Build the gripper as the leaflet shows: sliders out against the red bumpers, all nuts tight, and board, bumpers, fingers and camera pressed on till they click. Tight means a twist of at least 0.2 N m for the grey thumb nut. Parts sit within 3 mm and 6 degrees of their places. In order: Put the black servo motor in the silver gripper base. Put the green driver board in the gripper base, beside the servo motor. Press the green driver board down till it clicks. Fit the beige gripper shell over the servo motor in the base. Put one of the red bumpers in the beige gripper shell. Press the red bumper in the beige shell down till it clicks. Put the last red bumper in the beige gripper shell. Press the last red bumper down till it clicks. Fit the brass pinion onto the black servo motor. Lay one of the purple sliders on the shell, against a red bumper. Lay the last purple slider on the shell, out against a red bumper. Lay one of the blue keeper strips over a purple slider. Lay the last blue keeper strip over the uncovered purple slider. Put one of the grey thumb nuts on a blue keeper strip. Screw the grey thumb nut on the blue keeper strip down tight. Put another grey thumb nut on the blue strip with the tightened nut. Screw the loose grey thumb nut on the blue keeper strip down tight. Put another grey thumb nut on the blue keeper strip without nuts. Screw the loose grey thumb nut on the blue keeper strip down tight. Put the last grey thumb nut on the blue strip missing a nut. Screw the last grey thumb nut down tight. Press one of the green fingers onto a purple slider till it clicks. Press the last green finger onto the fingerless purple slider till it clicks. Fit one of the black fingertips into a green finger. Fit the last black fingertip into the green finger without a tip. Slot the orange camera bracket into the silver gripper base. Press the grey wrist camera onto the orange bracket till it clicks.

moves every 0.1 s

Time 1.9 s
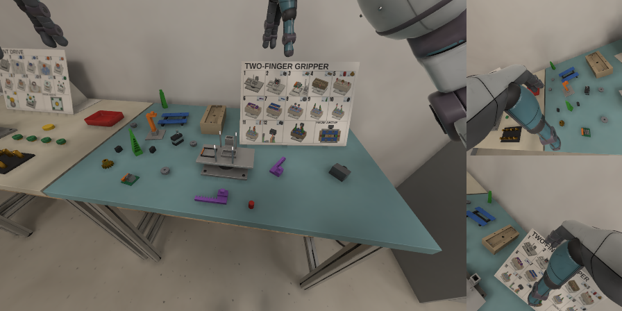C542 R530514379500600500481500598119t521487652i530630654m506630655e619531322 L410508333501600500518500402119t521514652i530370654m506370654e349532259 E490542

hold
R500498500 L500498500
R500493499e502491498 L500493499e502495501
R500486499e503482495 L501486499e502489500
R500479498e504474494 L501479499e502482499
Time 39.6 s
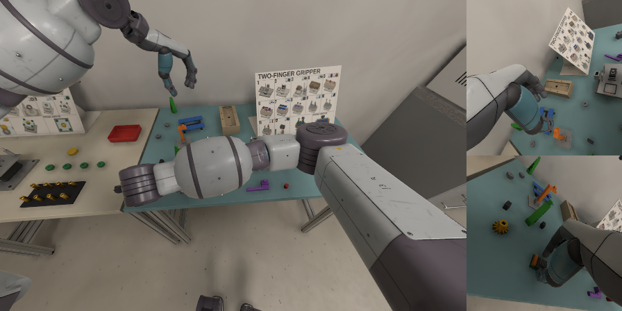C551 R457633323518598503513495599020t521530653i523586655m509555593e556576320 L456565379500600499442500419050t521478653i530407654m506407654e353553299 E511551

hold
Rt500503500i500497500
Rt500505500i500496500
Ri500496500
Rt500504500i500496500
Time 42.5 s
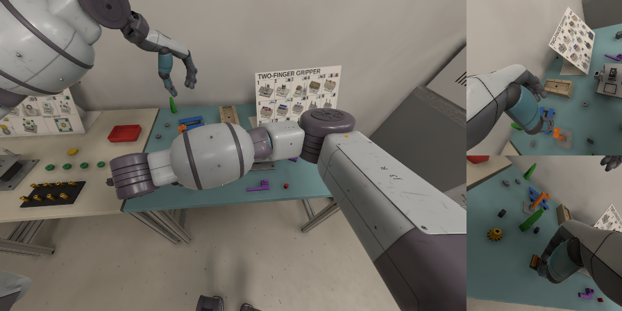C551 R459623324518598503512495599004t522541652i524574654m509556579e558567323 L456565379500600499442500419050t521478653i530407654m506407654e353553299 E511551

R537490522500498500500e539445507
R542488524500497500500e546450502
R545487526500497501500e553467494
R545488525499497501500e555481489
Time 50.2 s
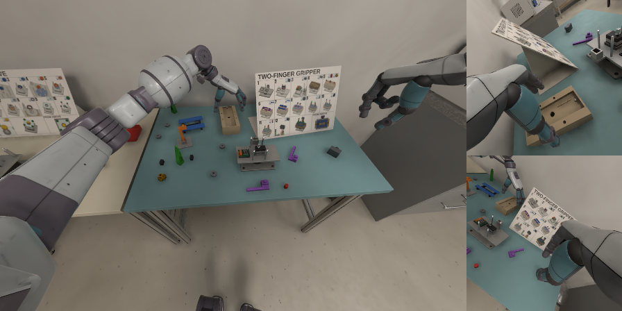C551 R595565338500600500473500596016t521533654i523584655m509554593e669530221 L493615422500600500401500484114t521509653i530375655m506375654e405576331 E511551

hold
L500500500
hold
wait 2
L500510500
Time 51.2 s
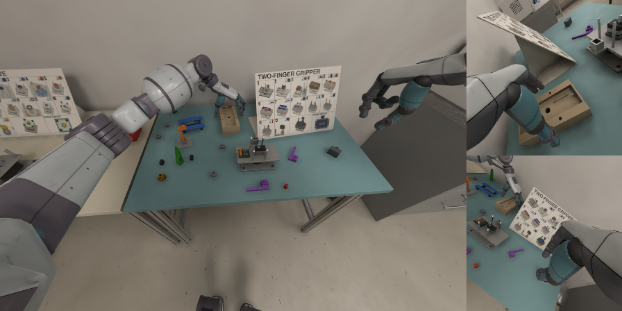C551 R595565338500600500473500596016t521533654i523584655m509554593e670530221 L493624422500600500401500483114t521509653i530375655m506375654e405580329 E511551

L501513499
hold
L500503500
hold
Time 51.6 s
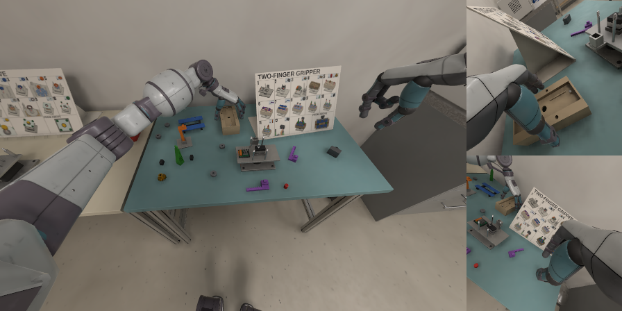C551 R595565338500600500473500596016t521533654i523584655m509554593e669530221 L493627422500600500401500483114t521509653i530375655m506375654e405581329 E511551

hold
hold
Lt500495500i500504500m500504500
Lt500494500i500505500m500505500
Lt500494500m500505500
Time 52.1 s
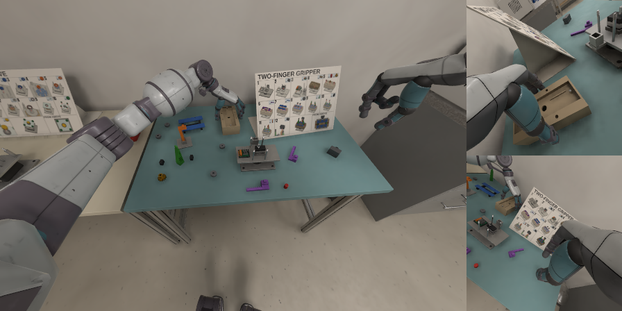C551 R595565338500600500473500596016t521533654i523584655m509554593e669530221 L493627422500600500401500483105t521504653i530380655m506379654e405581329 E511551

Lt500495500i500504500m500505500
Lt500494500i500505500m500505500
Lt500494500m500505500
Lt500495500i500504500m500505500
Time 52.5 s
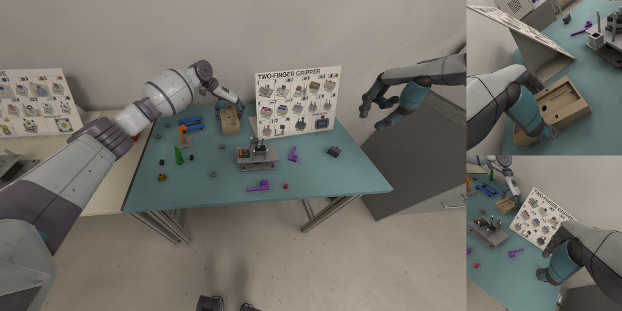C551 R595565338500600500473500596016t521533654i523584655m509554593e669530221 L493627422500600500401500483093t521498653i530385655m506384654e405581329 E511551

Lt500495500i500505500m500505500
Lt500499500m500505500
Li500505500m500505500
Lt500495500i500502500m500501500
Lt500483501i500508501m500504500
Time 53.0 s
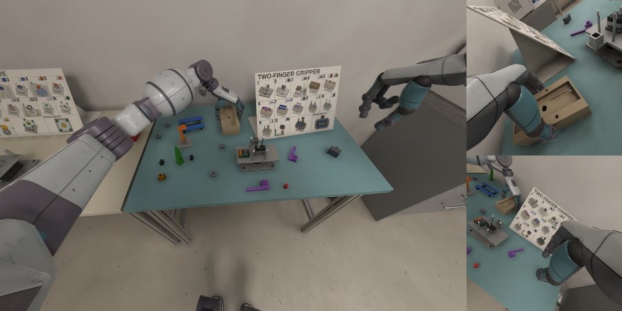C551 R595565338500600500473500596016t521533654i523584655m509554593e669530221 L493628422500600500401500483087t522496653i530389655m506389654e405581329 E511551

Lt501472499i500514500m500507499
Lt501470498i500517500m500509499
L500499500i500518500m500510499
L501497500
L501493500
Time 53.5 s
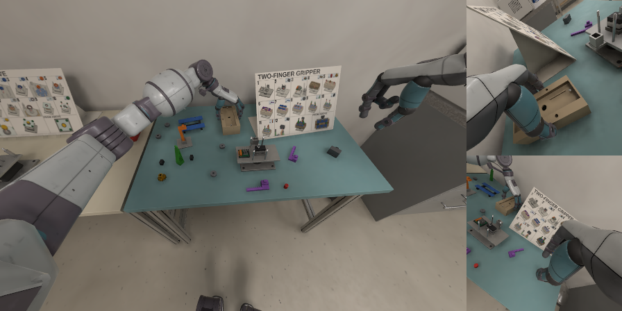C551 R595565338500600500473500596016t521533654i523584655m509554593e669530221 L493627422500600500401500483084t521493653i530389655m506388654e405581329 E511551

L500487500e497492503
Re500497500 L499482500
L500478500
L500481499
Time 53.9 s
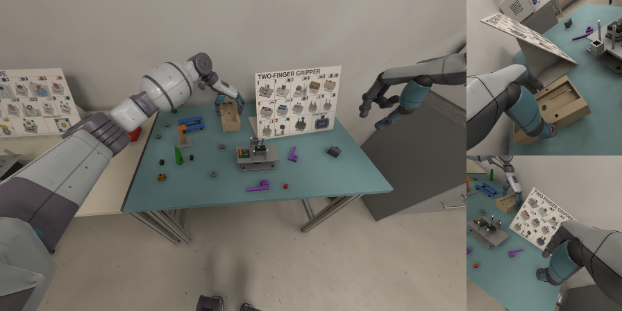C551 R595565338500600500473500596016t521533654i523584655m509554593e670530221 L493620422500600501401501484084t521493653i530389655m506388654e404578330 E511551

L500489500
hold
hold
hold
hold
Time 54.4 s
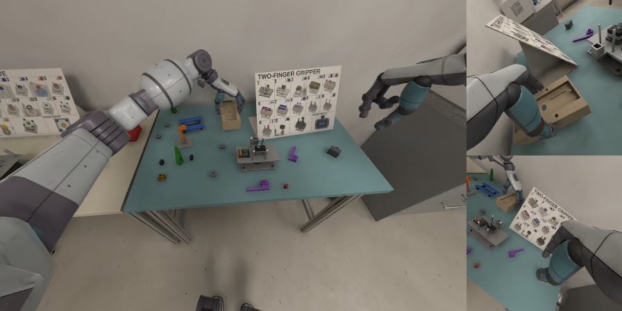C551 R595565337500600500473500596016t521533654i523584655m509554593e669530221 L493619422500600500401500483084t521493653i530389655m506388654e404577330 E511551

L500499499
L501492497500496500500
L503480493500490500500
L506470487500484500500
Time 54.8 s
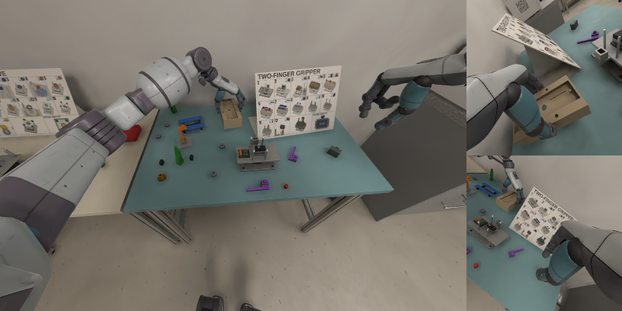C551 R595565337500600500473500596016t521533654i523584655m509554593e669530221 L494614420500600500403500475084t521493653i530389655m506388654e402576329 E511551

L510469480500482500500
L512473475500481500500
L514476473500481500500
L514479472500481500500
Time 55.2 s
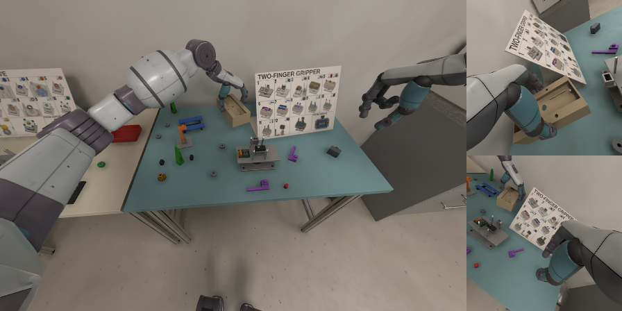C551 R595565338500600500473500596016t521533654i523584655m509554593e669530221 L499603411500600500413500450084t521493653i530389655m506388654e395574327 E511551

L515480471500481499500e488493497
L515482470500481499500
L516483469500481500500
L516484468500482500500
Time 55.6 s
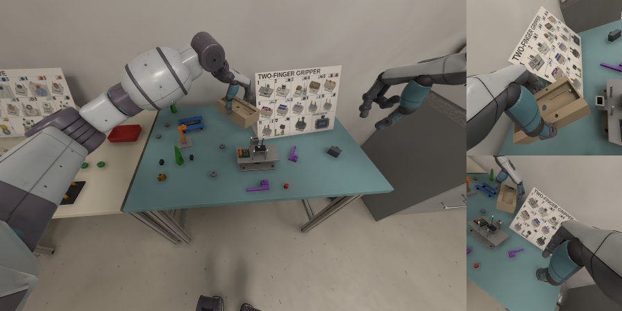C551 R595564337500600500473500596016t521533654i523584655m509554593e670530221 L505596398500600500430500429084t521493653i530389655m506388654e391572326 E511551

L517485468500482500500
L517488468500481500500
L517489468500481500500
L517490467499481500500
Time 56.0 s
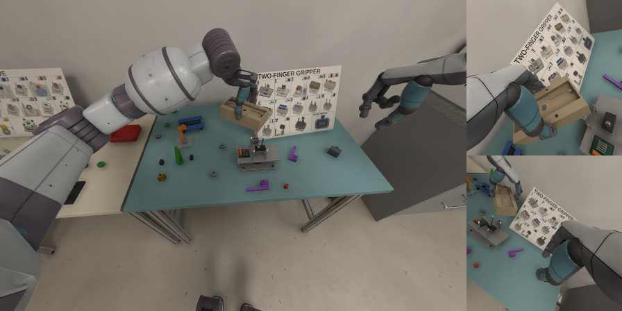C551 R595565337500600500473500596016t521533654i523584655m509554593e669530221 L512591385501600500451501413084t521493653i530389655m506388654e394572327 E511551

L517491467499481500500e520498510
L518494466500481501500e524497512
L518496466500482501500
L518499466499482501500
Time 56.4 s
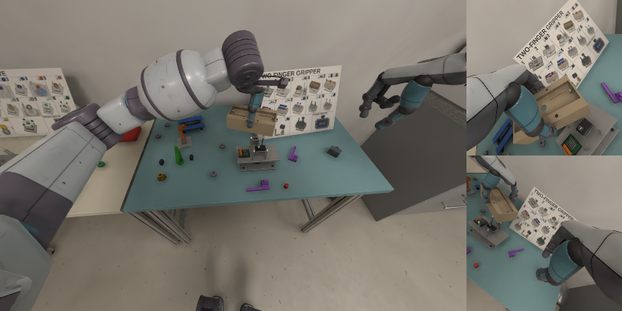C551 R595564337500600500473500596016t521533654i523584655m509554593e669530221 L519589372501600500476500403084t521493653i530389655m506388654e402572331 E511551

L517502466499481501500e534502511
L516507469500482501500e530494512
L514511474500484501500e524488511
L510515481499487501500e518487509
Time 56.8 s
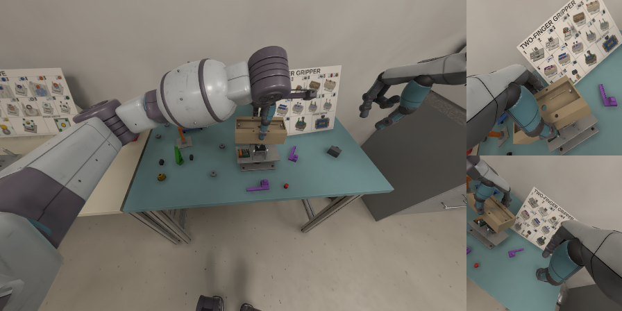C551 R595564337500600500473500596016t521533654i523584655m509554593e669530221 L525593360501600500500500400084t521493653i530389655m506388654e413571335 E511551

L506516489499489501500e512485507
L502514495499493501500e506488505
Le503492503
L500501500
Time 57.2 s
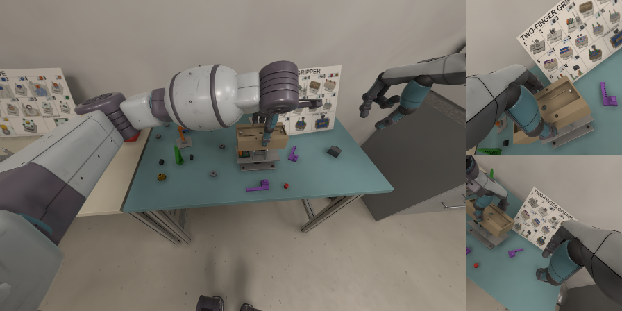C551 R595564337500600500473500596016t521533654i523584655m509554593e669529221 L526597358500600499509499400084t521493653i530389655m506388654e416567337 E511551

L500499500500500500500t502472498i499519499
hold
hold
L500501500e500494501
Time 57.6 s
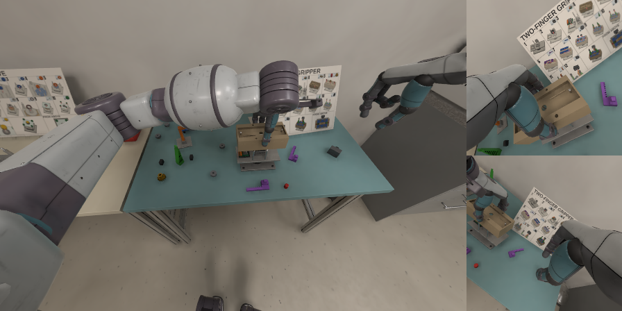C551 R595564337500600500473500596016t521533654i523584655m509554593e669530221 L526597358500600500509499400084t522493653i530389655m506389654e416567337 E511551

L500503500500499501500e499490502
L500503501e499487503
L500503500e498489502
L500504500e497489502
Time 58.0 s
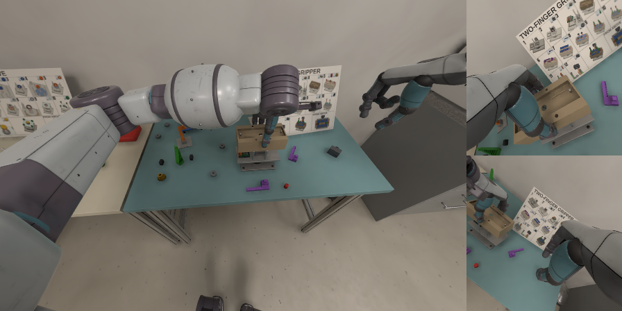C551 R595564337500600500473500596016t521533654i523584655m509554593e669530221 L526599358499600500510500400084t522493653i530389655m506389654e416563338 E511551

L500503500e497490501
Le498494501
L500500500
hold
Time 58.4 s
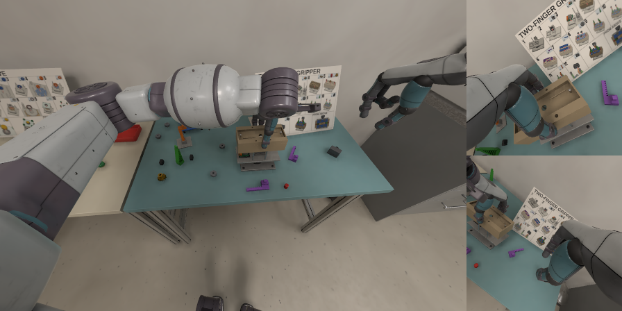C551 R595565337500600500473500596016t521533654i523584655m509554593e669530221 L526600358499600499510500400084t522493653i530389655m506389654e415560339 E511551

hold
hold
L500509499e497494501
L499519499e496491501
L499525500e496496500
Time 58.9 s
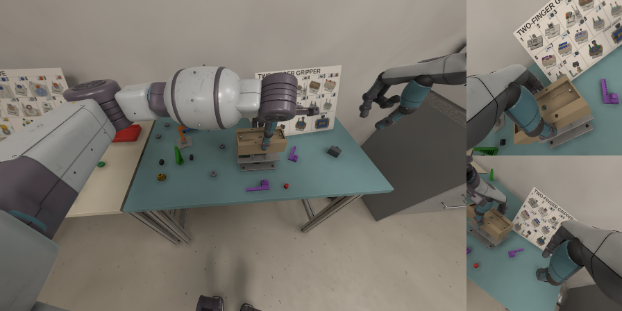C551 R595564337500600500473500596016t521533654i523584655m509554593e669530221 L526604358499600499510500400084t522493653i530389655m506389654e415558339 E511551

L500523501
L500520500
L500516500
L500511500
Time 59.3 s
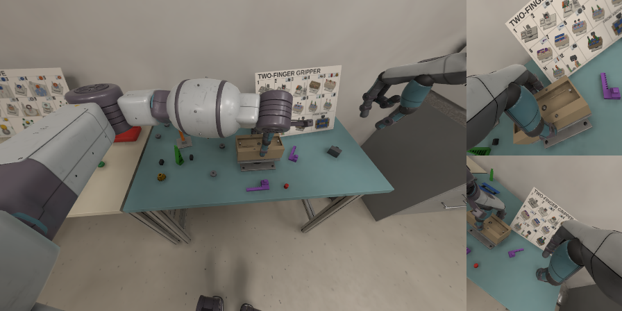C551 R595564337500600500473500596016t521533654i523584655m509554593e669530221 L526612358499600499510499400084t522493653i530389654m506389654e414561338 E511551

L500508500
L500505499
L499503499
hold
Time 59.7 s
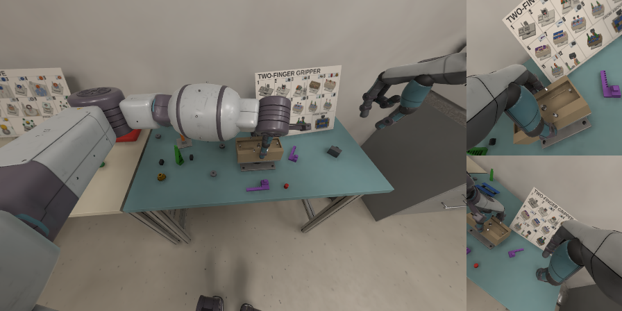C551 R595564337500600500473500596016t521533654i523584655m509554593e669530221 L526615358499600499510500400084t522493653i530389654m506389654e414563338 E511551

L500501500
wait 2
L500501499t500479499i500514500m501508499
Lt500493500i500505500m500503500
Lt500501500i500499500m500499500
L500501500
Lt500501500m500499500
L500500500i500499500
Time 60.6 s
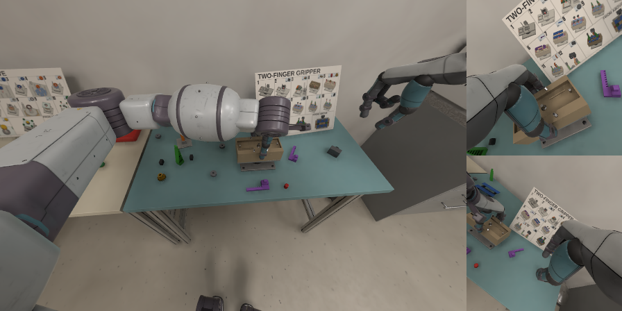C551 R595564337500600500473500596016t521533654i523584655m509554593e669530221 L526615358499600499510499400089t522496653i530387654m506387654e414563338 E511551

L500493500t500503500i500498500m500497500
L500485500t500508500i500494500m500493500e499490502
L500476500t500510500i500491500m500490500e500485503
L500473500t500507500i500494500m500494500e500485503
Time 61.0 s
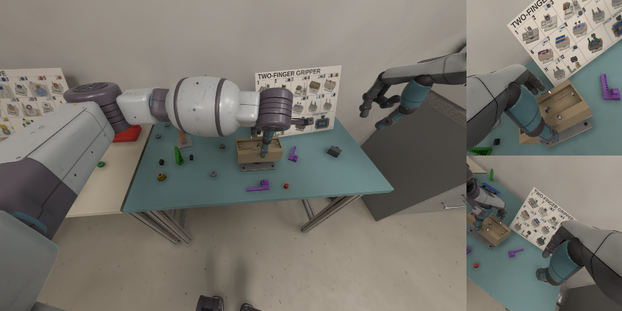C551 R595564337500600500473500596016t521533654i523584655m509554593e669530221 L526609358499600500510500400105t522504653i530379654m506378654e414560338 E511551

L500482500m500498500e500491502
L500493500500500500500m500501500
hold
hold
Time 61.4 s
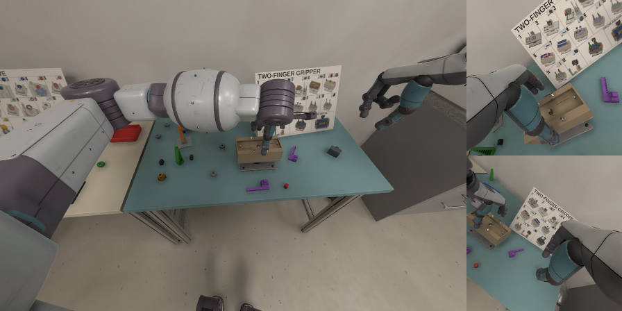C551 R595564337500600500473500596016t521533654i523584655m509554593e669530221 L526605358500600500510500400107t521506653i530378654m506378654e414558339 E511551

hold
Lm500502500
Lt500502500i498498500m500518498
Lt500505500i495495500m501550480
Lt500507499i493493499m502558457
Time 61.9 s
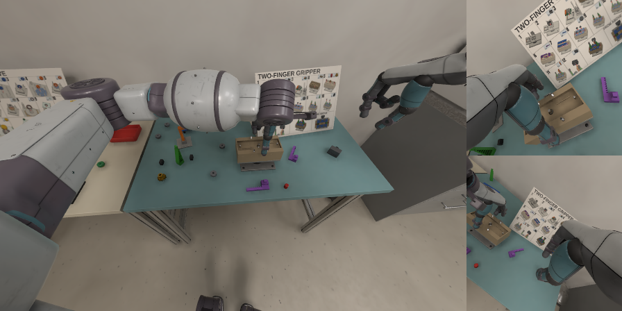C551 R595564337500600500473500596016t521533654i523584655m509554593e669530221 L526605358499600500510500400095t521509653i526374654m506414644e414558339 E511551

Lt500506499i494495499m502546443
Lm502520459
hold
Lm500501494
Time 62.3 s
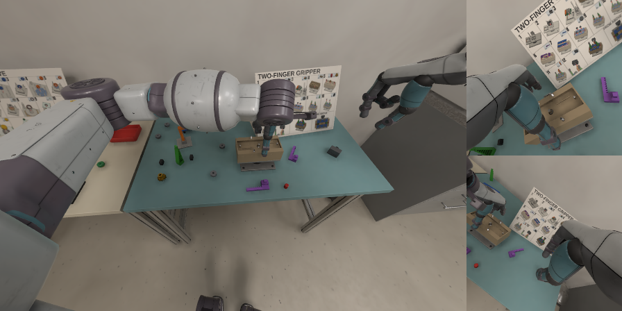C551 R595564337500600500473500596016t521533654i523584655m509554593e669530221 L526605358499600500510500400084t522514652i522372653m508446594e414558339 E511551

Lm500500498
hold
Lt500495501i500501500
L496498502500506501500t500491501i500505501
L490497505500512503500t500489501i500507501
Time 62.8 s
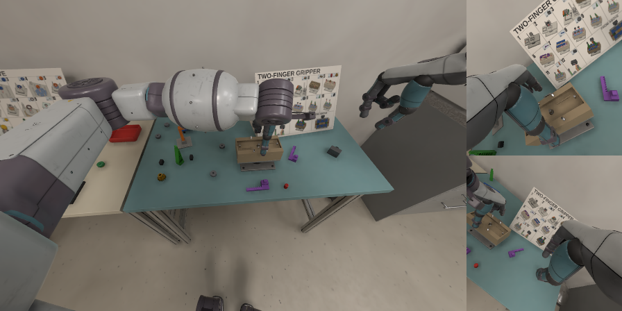C551 R595564337500600500473500596016t521533654i523584655m509554593e669530221 L525605359498600500504500400074t522507653i522379655m508446593e413557339 E511551

L486495507501516504500t499489501i499507500
L486496507501518505500t499489500i499506499
L486496507501518504500t500489500i500505498e475487493
L486496507501518504500t500489500i500506499
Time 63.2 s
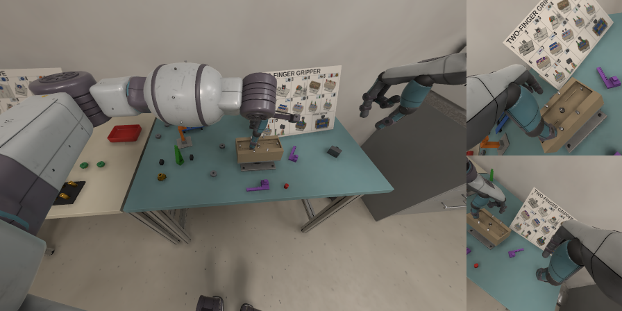C551 R595564337500600500473500596016t521533654i523584655m509554593e669529221 L519603362492600503480501402057t521494653i522388655m508446593e404553336 E511551

L486495506502517504500t500490500i500507500
L486495506502517504500t500489500i500509500
L486496506502517503500t500491500i500511500
L486496506502518503500t500491500i500511500
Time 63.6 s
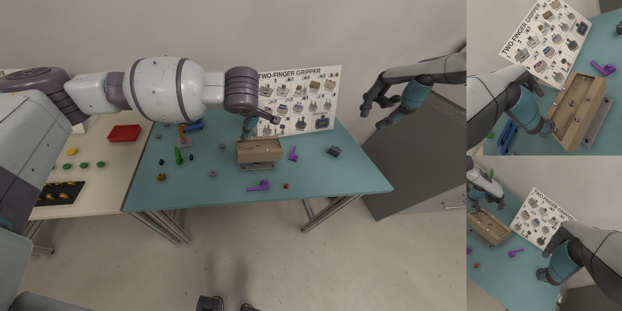C551 R595564337500600500473500596016t521533654i523584655m509554593e669530221 L513601364488599508457502410039t521482653i521399655m508446593e394549332 E511551

L485496506503518503500t500491500i500511500e474491487
L485496507503517503500t500491500i500510500e475490487
L485496506503517503500t500491500i501511500e475491486
L486496506503518503500t500501500i500503500
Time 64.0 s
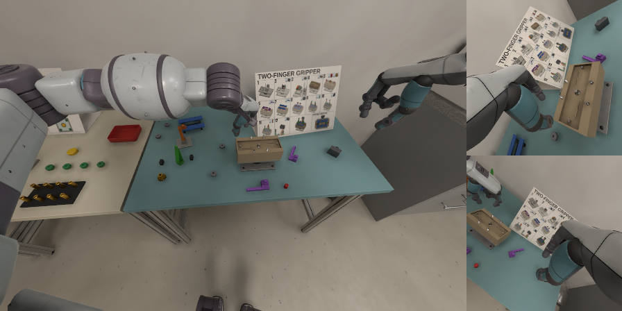C551 R595565337500600500473500596016t521533654i523584655m509554593e669530221 L507600367486598517436503424022t521471653i522412655m508446593e384546327 E511551

L486495506504518502500t501493498i501510498m500500498
L485497506504517502500t500499500i500503500m500500501
L484497506504517502500t500496500i500504500m500500501
L484496506504517502500t500498501i500500501m500500501
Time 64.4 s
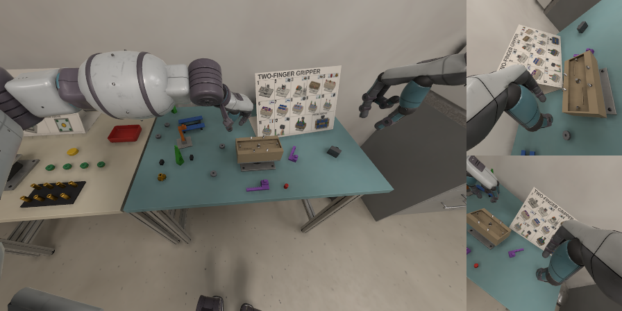C551 R595565337500600500473500596016t521533654i523584655m509554593e669530221 L501598370487596526419505442018t521469653i523416655m508446593e375544321 E511551

L485496506504518502500t500492498i501509498m500500498
L485496506504518501500t499500500i500501500m500499500
L485496506504518501500t500501500m500500501e481492484
L484496506504517501500t500503501m500500501e481491484
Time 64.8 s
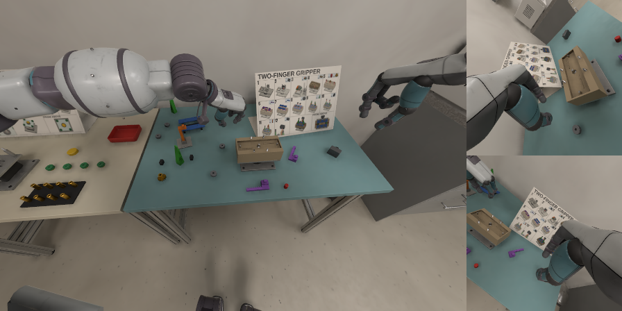C551 R595565337500600500473500596016t521533654i523584655m509554593e669530221 L496596373493593535407506465015t521467653i523418655m508446593e367542315 E511551

L484496507504517501500
L483497507504517500500
L484496506504518500500
L484497506504518500500
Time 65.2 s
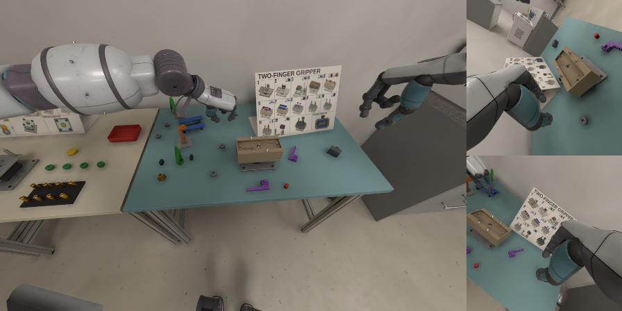C551 R595564337500600500473500596016t521533654i523584655m509554593e669530221 L489594375502591542401507489016t521468653i523417655m508446593e360540308 E511551

L484497507504518500500
L484497507504518499500
L484496507504518499500
L484496507504518499500
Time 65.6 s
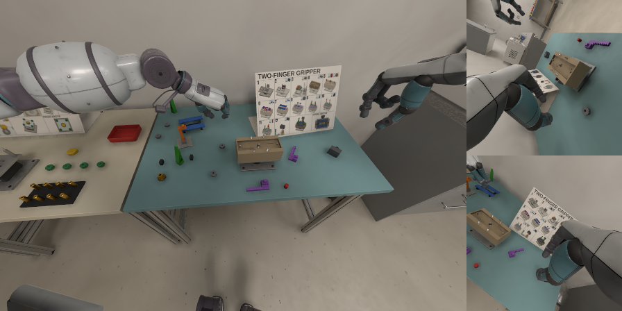C551 R595564337500600500473500596016t521533654i523584655m509554593e669530221 L483592378514588546401508514016t521468653i523417655m508446593e355540303 E511551

L484496507504518498500
L484497507504517498500e494505493
L489498505503512499500e498503497
hold
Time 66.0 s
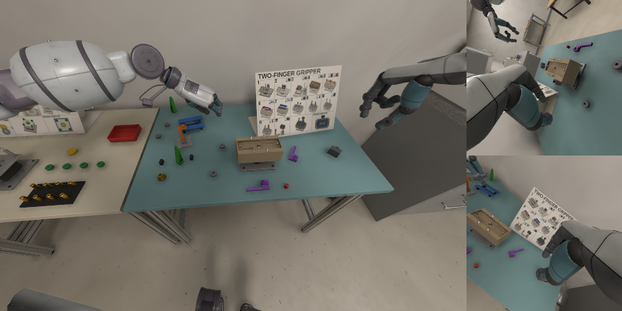C551 R595564337500600500473500596016t521533654i523584655m509554593e670530221 L478591380525585546406509534016t521468653i523417655m508446593e353542300 E511551

L500500501500501500500
hold
hold
B502500500
B512500500
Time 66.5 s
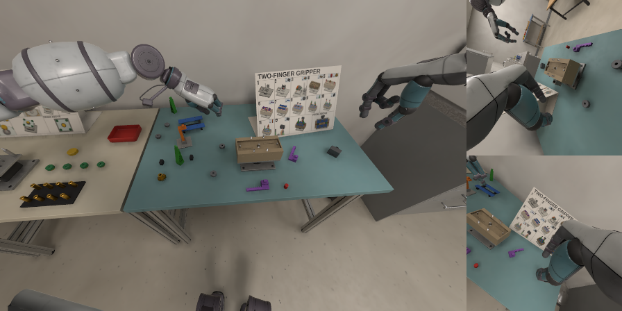C551 R595565337500600500473500596016t521533654i523584655m509554593e669530221 L478591381525585546406509534016t521468653i523417655m508446593e353543300 E511551

B527500500
B542500499
B554500499
B561500499
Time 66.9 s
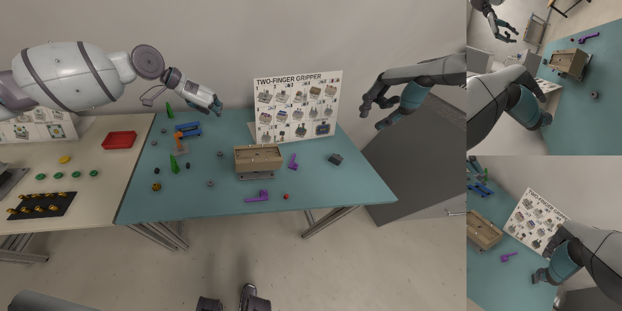C551 R595564338500600501473499596016t521533654i523584655m509554593e670530222 L478591381525585547406509534016t521468653i523417655m508446593e353543301 E511551

B561500499
B556500499
B546500499
B532500500
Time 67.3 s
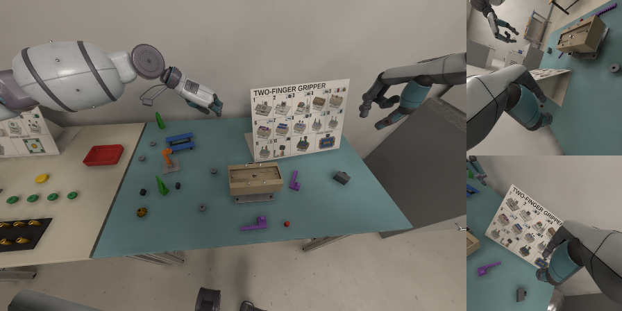C551 R595565337500600500473500596016t521533654i523584655m509554593e669529220 L478592380525585546406509534016t521468653i523417655m508446593e353542299 E511551

B515500500
hold
hold
hold
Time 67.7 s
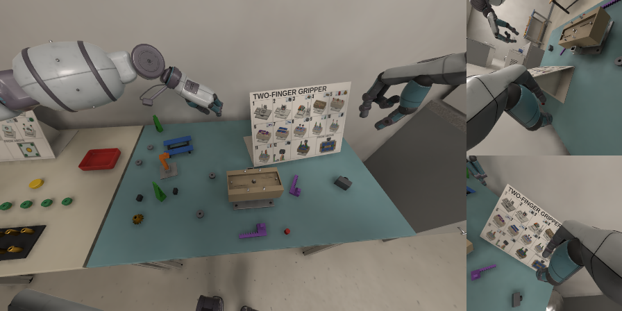C551 R595564337500600500473500596016t521533654i523584655m509554593e669530221 L478591381525585546406509534016t521468653i523417655m508446593e353543300 E511551

hold
hold
hold
hold
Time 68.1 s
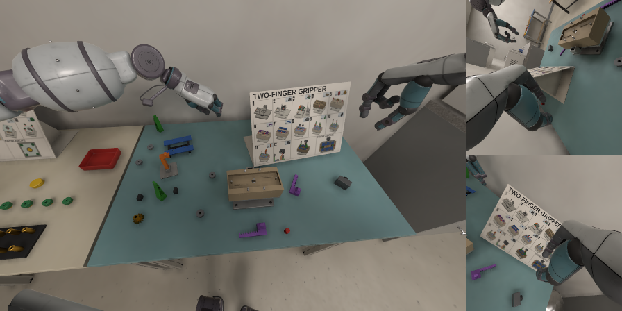C551 R595565337500600500473500596016t521533654i523584655m509554593e669530220 L478592380525585546406509534016t521468653i523417655m508446593e353543300 E511551

hold
hold
hold
L506506512
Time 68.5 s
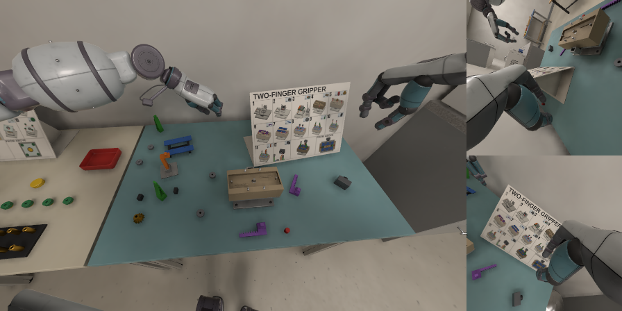C551 R595564337500600500473500596016t521533654i523584655m509554593e669530221 L478591381525585546406509534016t521468653i523417655m508446593e353543300 E511551

L513512524
L521517533
L526519536e530508530
L531520536e534508532
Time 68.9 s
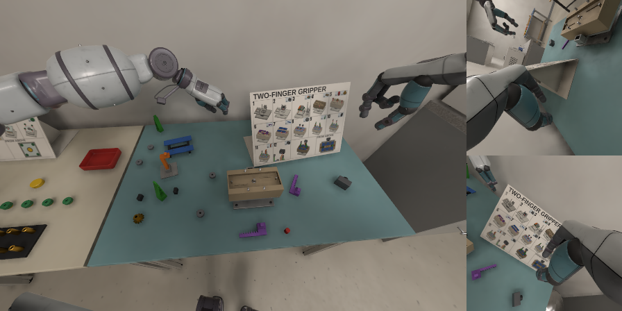C551 R595565337500600500473500596016t521533654i523584655m509554593e669530221 L486597392525585546406509534016t521468653i523417655m508446593e362546310 E511551

L534519535e537509532
L538520532e538510530
L540519531
L542520527
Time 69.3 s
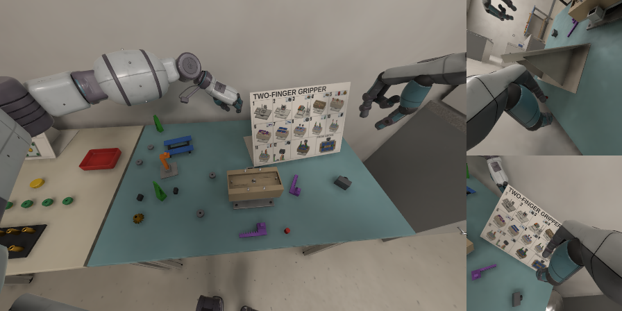C551 R595564337500600500473500596016t521533654i523584655m509554593e669530221 L500605406525586545406509534016t521468653i523417655m508446593e378550323 E511551

L544520525
L546518522e544509523
L547518519e544507521
L548517517e545507519
